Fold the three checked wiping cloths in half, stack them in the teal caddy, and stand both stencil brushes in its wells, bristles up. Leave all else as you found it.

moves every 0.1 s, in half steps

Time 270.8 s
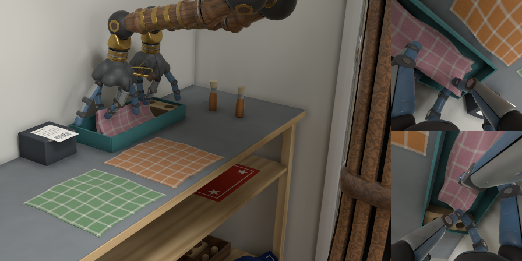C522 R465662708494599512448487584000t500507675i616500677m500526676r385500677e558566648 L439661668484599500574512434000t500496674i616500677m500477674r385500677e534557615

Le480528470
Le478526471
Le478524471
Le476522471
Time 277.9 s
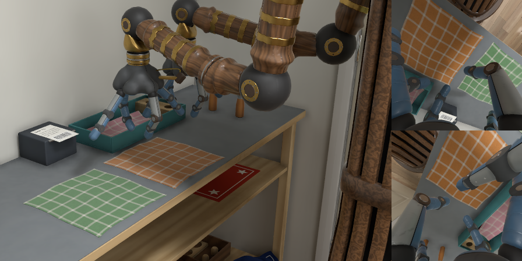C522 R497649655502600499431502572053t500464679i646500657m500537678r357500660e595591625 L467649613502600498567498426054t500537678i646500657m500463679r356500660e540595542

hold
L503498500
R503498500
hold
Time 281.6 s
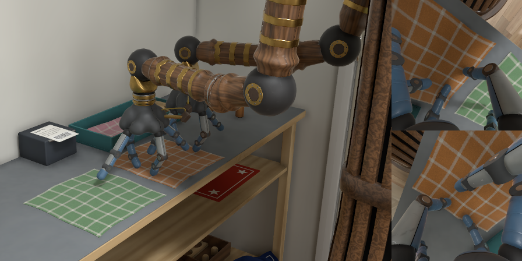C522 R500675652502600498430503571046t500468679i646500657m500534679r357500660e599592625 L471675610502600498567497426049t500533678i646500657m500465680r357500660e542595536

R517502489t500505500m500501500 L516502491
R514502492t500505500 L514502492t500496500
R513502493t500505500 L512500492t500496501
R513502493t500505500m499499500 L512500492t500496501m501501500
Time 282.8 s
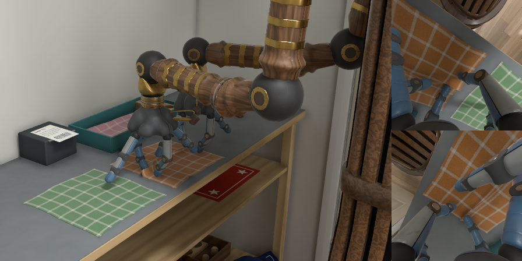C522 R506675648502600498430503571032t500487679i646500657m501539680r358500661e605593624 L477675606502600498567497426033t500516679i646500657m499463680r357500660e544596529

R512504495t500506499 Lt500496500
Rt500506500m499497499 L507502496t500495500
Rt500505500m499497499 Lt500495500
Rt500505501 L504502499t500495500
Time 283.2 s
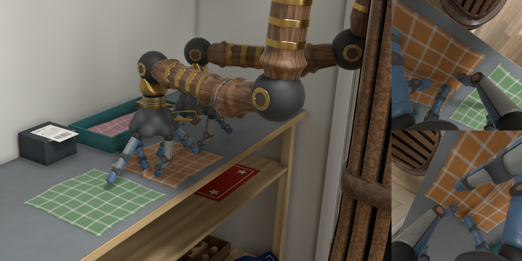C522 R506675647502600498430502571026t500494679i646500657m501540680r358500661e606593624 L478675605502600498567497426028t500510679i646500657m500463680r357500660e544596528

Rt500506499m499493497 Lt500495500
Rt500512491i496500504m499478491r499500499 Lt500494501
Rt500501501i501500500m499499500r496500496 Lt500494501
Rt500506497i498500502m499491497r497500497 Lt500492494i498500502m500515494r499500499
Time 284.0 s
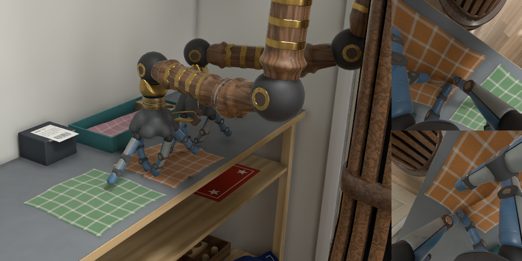C522 R507676647503600498430504571000t500510673i633500668m500523673r366500667e606593624 L478675605502600497567496426005t500497677i644500659m500472676r358500661e544596528

Ri498500502r503500502 Lt500505502i502500498m500496503r496500496
Rt500488507i515500487m500506506r487500489 Lt500499500i502500498m500503500r495500496
Lt500487491i497500502m500519490r496500497
Ri513500489m500504505 Lt500473480i492500506m500535476r502500502
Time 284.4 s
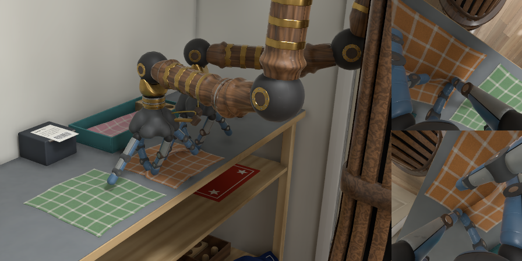C522 R507676647503600498430504571001t500503678i640500662m500524676r359500662e606593624 L478675605503600497567496426000t500495676i643500660m500476675r358500661e544596529

Rm500500503 Lt500474480i492500506m500535476r508500506
Rm500499502 L501500501i492500506m500534477r509500507
Rm500498501 Li492500505r508500506
Rm500497501 Li492500505r508500505
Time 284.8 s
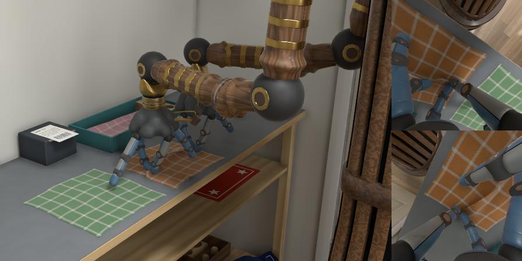C522 R507675647502600498430503571004t500499680i646500657m500523678r354500657e606593624 L478675606502600497567496426000t500493676i633500667m500476675r366500668e544596529

Rm500496501 Li492500505r505500503
Li492500505r503500502
R504504499m500495500 Li492500505r505500503
Rt500506497m500493496r501500501 Li491500504
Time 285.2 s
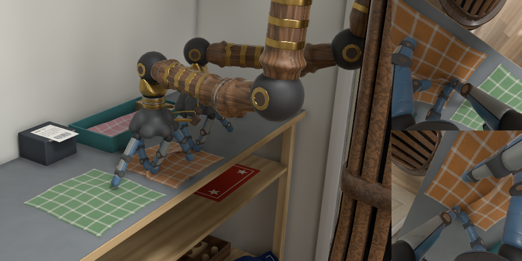C522 R506675647502600498430503571002t500498680i646500657m500520679r354500657e606593624 L478675606502600497567496426000t500493676i623500673m500476675r372500672e544596529

Rt500518489i495500504m500476485r506500505 Li493500504r503500502
Rt500529480i493500506m500464473r507500506 Li495500502r502500501
Rt500530478i492500506m500462470r508500506
Ri492500506r508500506 Lr501500500
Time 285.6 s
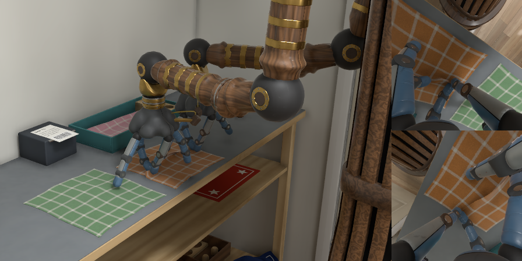C522 R507676647503600498430503571000t500503678i640500662m500516676r360500663e606593624 L478675606502600497567496426000t500493676i616500677m500476675r377500674e544596529

Ri492500506r508500506 Lr501500500
R503498500i492500505r508500505 L501496499r502500501
R503484500t500495502i511500492m500499502r489500491 L501484499r504500502
R503468500 L503468500r504500502
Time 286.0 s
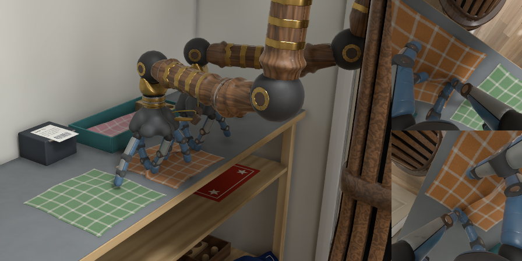C522 R507674647503600498430504571000t500502678i634500667m500516677r367500667e606593624 L478674605502600497567496426000t500494676i616500677m500477674r379500675e544596528

R501456499 L500456500
R501450499m500496501 L501450499r502500501
R501448499t500501500m500496500 L501448499r502500501
R500454500t500500501m500495500 L499454499
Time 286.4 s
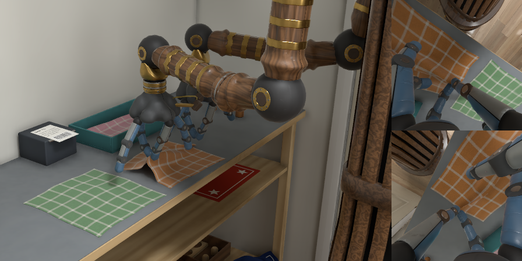C522 R507664647502600498430503571000t500497680i646500658m500514679r355500658e607594624 L478664605502600498567497426000t500494676i616500677m499477675r382500676e544596528

R500472500t500498498m500494499 L499472501
Rt500498498m500494499
Rt500500497m500494498
Rt500504497i498500502m500496497r504500503
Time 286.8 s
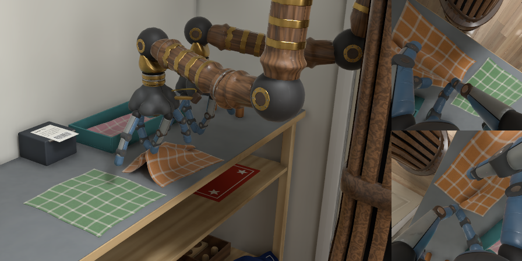C522 R507661647503600498430504571000t500493680i646500658m500509679r355500658e606594624 L478660606502600497567496426000t500494676i616500677m500478674r383500677e544596529

Rt500505497i496500504m500497497r505500505
Ri494500505r506500505
Ri495500504r507500505
Ri496500503r506500504
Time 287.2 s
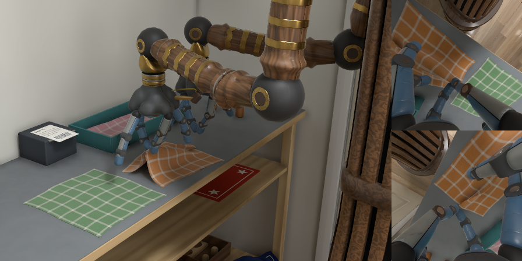C522 R507660647503600498430504571000t500494679i641500662m500510678r360500662e606594624 L478660605503600497567496426000t500494676i616500677m500478674r383500677e544596529

R499498499t500502499m500498499r502500502
R493498498t500491500i502500498m500508500r497500498
R486500497t500478500i506500495m500519501r492500494
R482504495t500475500i507500494m500522501r492500493
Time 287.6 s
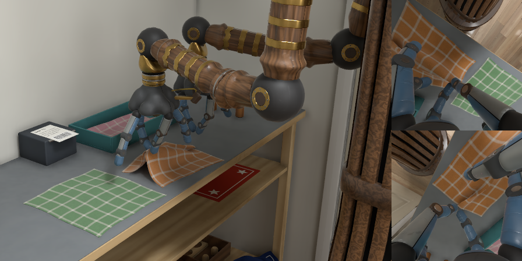C522 R506660647503600498430504571003t500490679i639500663m500512678r362500664e604593624 L478660606503600497567496426000t500494676i616500677m500478674r383500677e544596529

R485510495
R492518497r497500497
R499522499
R503526500499500501500
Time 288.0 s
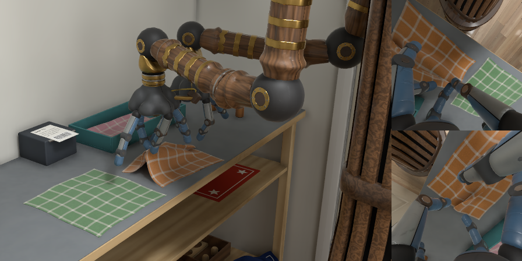C522 R502664646503600498430504571045t500468679i645500658m500532679r355500658e602592624 L478660605503600497567496426000t500494676i616500677m500478674r383500677e544596529

R503526500
R503524500
R503520500
R503516500
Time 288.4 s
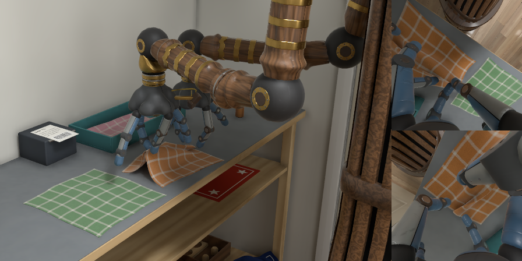C522 R502669646503600497430504571045t500467679i646500658m500533679r354500657e602592624 L478660605502600497567496426000t500494676i616500677m500478674r383500677e544596529

R501514499
R501510499
R503510500
R503508500
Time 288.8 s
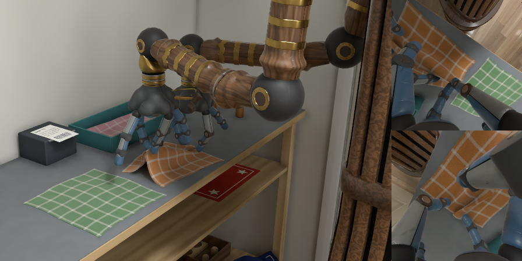C522 R502673646503600497430504571045t500467679i646500658m500533679r354500657e601592624 L478660605503600497567496426000t500494676i616500677m500478674r383500677e544596529

R503506500
R503506500
R503508500
R501506499
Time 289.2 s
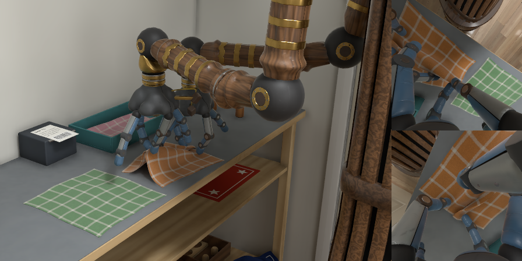C522 R502675646503600497430504571045t500467679i646500658m500533679r354500657e601592624 L478660605503600497567496426000t500494676i616500677m500478674r383500677e544596529

R501504499
hold
hold
R509500495t500503500m501498501 L504498499
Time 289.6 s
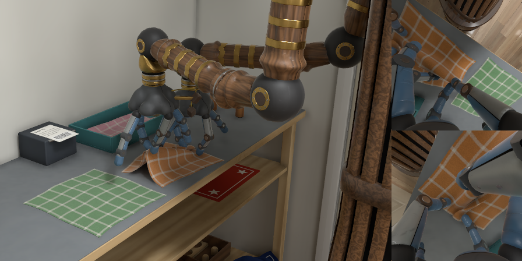C522 R502675646502600497430504571045t500468679i646500658m499532679r354500657e601592624 L478660605503600497567496426000t500494676i616500677m500478674r383500677e544596529

R516500491t500506500m501496500 L506498497
R517500489m500495500 L506498497
R516500491t500506499m500493499 L506498497
R513500493t500506500m500494500 L506498497
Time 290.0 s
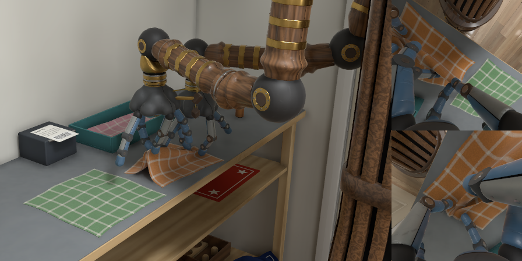C522 R505675644502600497430504571036t500474679i646500658m500529679r354500657e605593624 L478660605503600497567496426000t500494676i616500677m500478674r383500677e544596528

R512500492t500505500m500494500
R510500493t500505500m500494499 L504498499
R510500493t500505500m500493499
R510500493t500505500m500493499 L504498499
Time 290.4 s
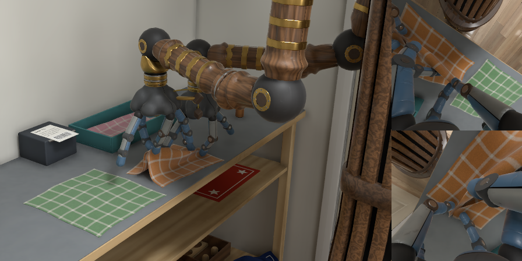C522 R507675643502600497430504571022t500481679i646500658m500523679r354500657e607594623 L479660605503600497567496426000t500494676i616500677m500478674r383500677e545596527

R510500493t500505500m500494500 L504498496
R510500496t500505500m500494500
R510500496t500505500m500494500 L504500499
R507500496t500505500m499493499
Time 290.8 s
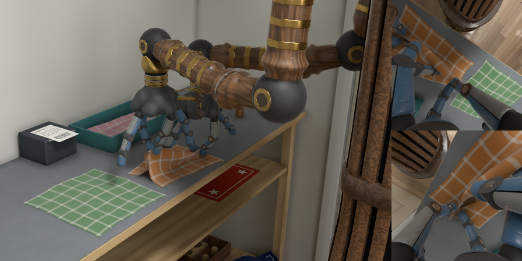C522 R508675642502600497430504571012t500487679i646500658m501518680r354500657e608594623 L479660604503600497567496426000t500494676i616500677m500478674r383500677e545596527

Rt500505500m499493499
Rt500505500m500492499
Rt500506500m500493499 L501498499
Rt500507500m500492498
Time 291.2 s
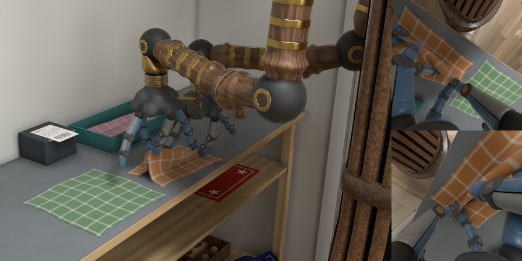C522 R508675642502600497430504571002t500492681i646500658m500514681r354500657e609594623 L479660604503600497567496426000t500494676i616500677m500478674r383500677e545596527

Rt500507500m500495498
Rt500515490i497500503m500476486r503500503
Rt500527480i492500506m500460471r506500505
Rt500535471m500449457r508500506
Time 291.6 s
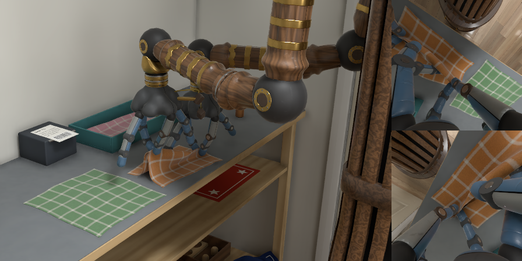C522 R509675642503600497429504571000t500493681i641500662m500512681r358500661e609594623 L479660604503600497567496426000t500494676i616500677m500478674r383500677e545596527

Rt500535473i492500506m500451459r508500506
Ri492500506r508500506
Ri492500505r508500505
Ri492500505r508500505
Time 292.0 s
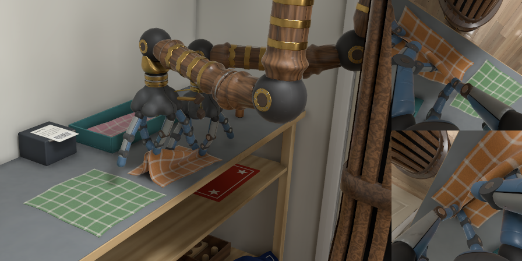C522 R509675642503600497430504571000t500493681i631500668m500512681r368500668e609594623 L479660604503600497567496426000t500494676i616500677m500478674r383500677e545596527

Ri492500505r508500505
R503500500i492500505r507500504
R503488500i492500505r507500504
R501472501i491500504r507500504
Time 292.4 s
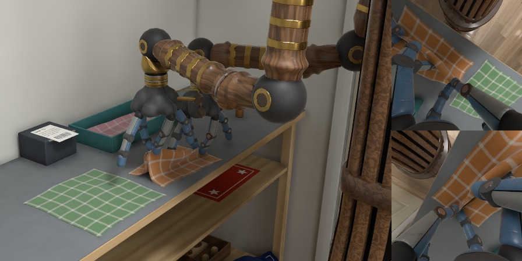C522 R509674642503600497430504571000t500493681i624500673m500512681r376500672e609594623 L479660604503600497567496426000t500494676i616500677m500478674r383500677e545596527

R501456501i492500504r506500503
R503448500r506500503
R501448499r505500503
R500452500 L503498500
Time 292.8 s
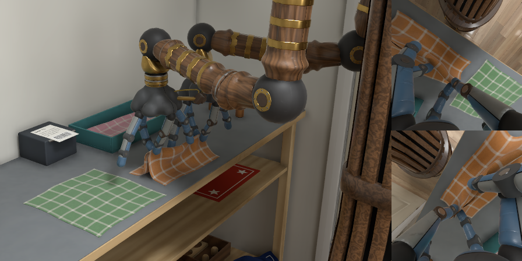C522 R509662642502600497430504571000t500493681i616500677m500512681r383500676e610594623 L479660604503600497567496426000t500494676i616500677m500478674r383500677e545596526

R500470500
hold
hold
hold
hold
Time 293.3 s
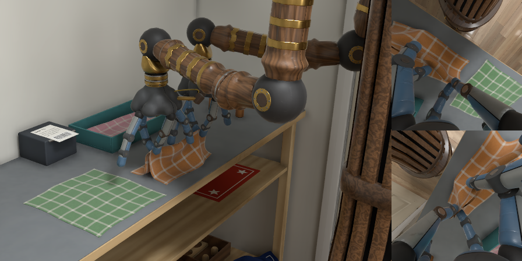C522 R509660642503600497430504571000t500493681i616500677m500512681r384500677e609594623 L479660604503600497567496426000t500494676i616500677m500478674r383500677e545596527

R490474510 L488474508
R472448520 L474448519
R461430528 L462430527
R458424531 L455422531
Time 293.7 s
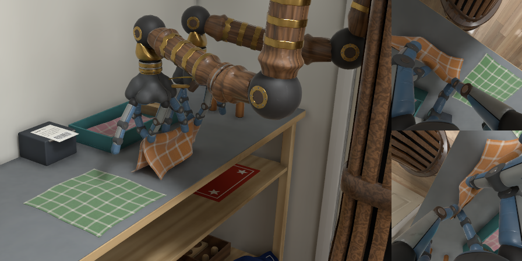C522 R503651645502600497430504571000t500493681i616500677m500512681r384500677e602593624 L474651608502600498567497426000t500494676i616500677m500478674r383500677e543596534

R456420532 L455418534
R456422538 L457422539
R461436555506500503500 L464436558503500506500
R467454577510500507500 L472454578507500510500
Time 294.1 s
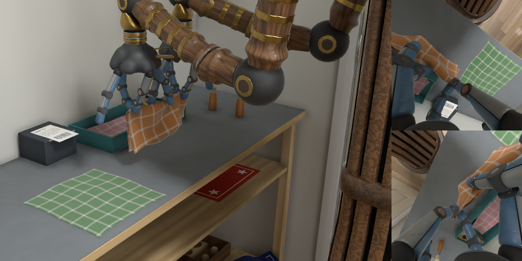C522 R493635655501600498430502571000t500493681i616500677m500512681r384500677e590589627 L464635618501600499567498426000t500494676i616500677m500478674r383500677e536594550

R477474593512500513500 L480474590508498514500
R482490601515498516500 L487490594511498517500
R481498603515498516500 L486498597514500517500
R474500601516500515500 L481498597514500517500
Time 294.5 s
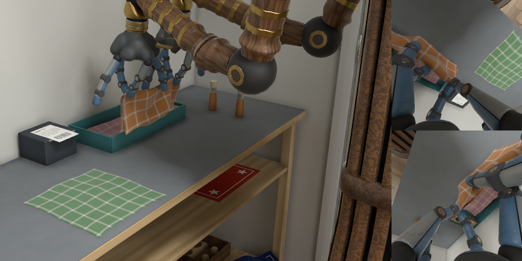C522 R488632677492599507429489570000t500493681i616500677m500512681r384500677e587587632 L459632638491599506568511427000t500494676i616500677m500478674r383500677e534591561

R467502596516500515500e481490515 L475502591514498517500
R467508591515498516500 L474508584514498517500
R475522567514498515500 L479524566514500515500
R486540543514500512500 L488540543511500512500
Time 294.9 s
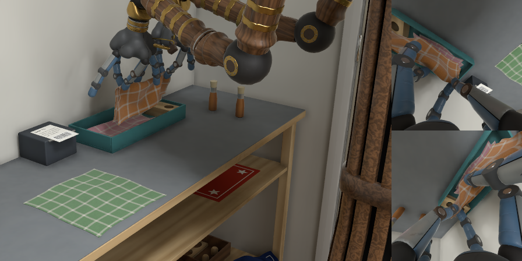C522 R480634697482597517430475567000t500493680i616500677m500512681r384500677e583585635 L453634657480597514566524429000t500494676i616500677m500478674r383500677e532588568

R496554520510500510500 L496552520510500510500
R503560503507500507500 L503560503508500509500
R504562496507500507500 L504564496508502506500
R500560497 L501562499
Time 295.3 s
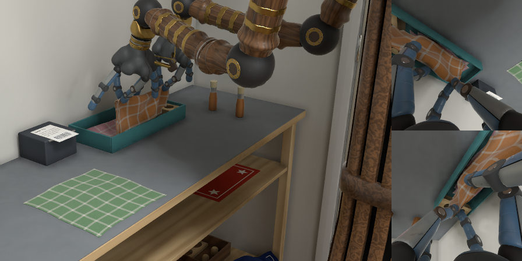C522 R479646700477595522432468566000t500493680i616500677m500512681r384500677e587587635 L452646660475595519565531430000t500494676i616500677m500478674r383500677e534590565

R488554505500500500500 L488552505500500500500
R474544516495500494500 L475540515495498494500e481480550
R467534523489500491500 L467532523492498491500
R464528526489500491500 L465526527490500490500
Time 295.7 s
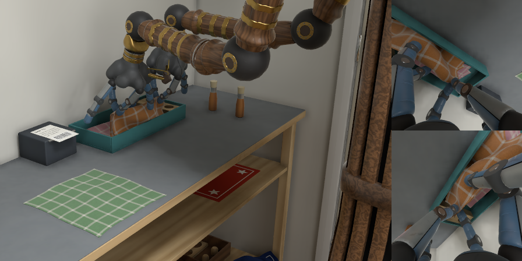C522 R474657703481596519431473567000t500493680i616500677m500512681r384500677e579582639 L448657664479596515566526430000t500494676i616500677m500478674r383500677e530586573

R462522524490500490500 L462518524488500490500
R462516524490500490500 L462512524488500490500
R464508523490500490500 L467506523490498490500
R468504521492500491500 L471502519493498493500
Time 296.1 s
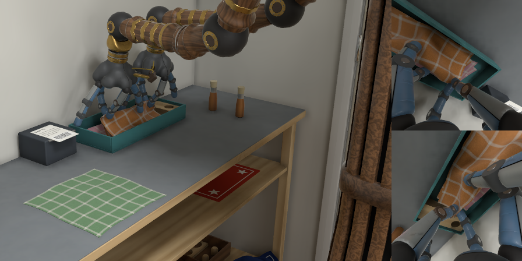C522 R466662709489599511429485569000t500493680i616500677m500512681r384500677e562569649 L439661669487599507568514428000t500494676i616500677m500478674r383500677e519576588

R480500513 L483500511494500497500
R496496504499500499500 L494498503
hold
hold
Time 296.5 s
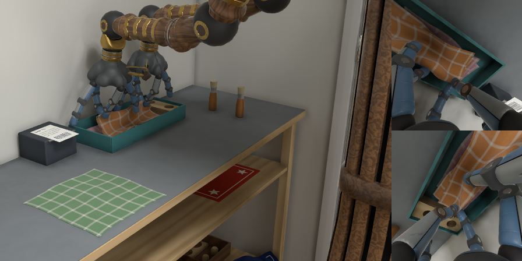C522 R463662711492599509429488569000t500493680i616500677m500512681r384500677e556563653 L437661671488599504568511428000t500494676i616500677m500478674r383500677e515572592

hold
hold
hold
hold
